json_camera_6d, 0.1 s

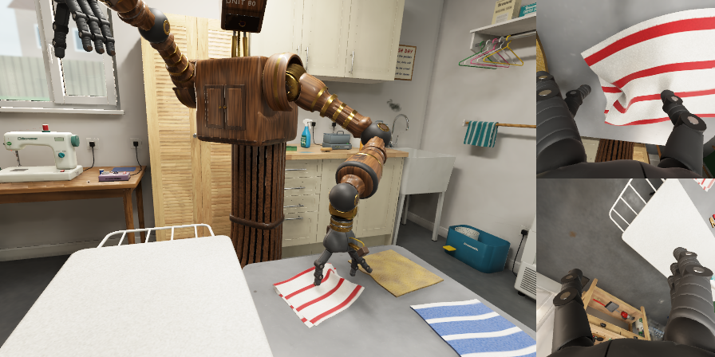R -400 -276 578, -3 97 24, 88 14 -45, 126, tips 0 -75 145, 23 74 147, 0 74 147, -23 74 147. L 194 276 781, -3 97 24, -92 7 -39, 104, tips 0 63 145, 23 -99 132, 0 -59 147, -23 -102 129. Camera 1220, 3 -97 -24
{"right": {"position": [-0.400, -0.276, 0.578], "rotation": [0.474, -0.201, 0.857, 0.880, 0.141, -0.453], "gripper": 0.126, "thumb": [0.000, -0.075, 0.145], "index": [0.023, 0.074, 0.147], "middle": [0.000, 0.074, 0.147], "ring": [-0.023, 0.074, 0.147]}, "left": {"position": [0.194, 0.276, 0.781], "rotation": [0.397, 0.231, -0.888, -0.917, 0.073, -0.391], "gripper": 0.104, "thumb": [0.000, 0.063, 0.145], "index": [0.023, -0.099, 0.132], "middle": [0.000, -0.059, 0.147], "ring": [-0.023, -0.102, 0.129]}}

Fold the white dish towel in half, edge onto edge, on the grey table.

{"right": {"position": [-0.401, -0.276, 0.578], "rotation": [0.474, -0.201, 0.857, 0.880, 0.141, -0.453], "gripper": 0.126, "thumb": [0.000, -0.075, 0.145], "index": [0.023, 0.074, 0.147], "middle": [0.000, 0.074, 0.147], "ring": [-0.023, 0.074, 0.147]}, "left": {"position": [0.190, 0.275, 0.777], "rotation": [0.453, 0.226, -0.862, -0.891, 0.088, -0.445], "gripper": 0.106, "thumb": [0.000, 0.063, 0.145], "index": [0.023, -0.102, 0.129], "middle": [0.000, -0.060, 0.147], "ring": [-0.023, -0.102, 0.129]}}
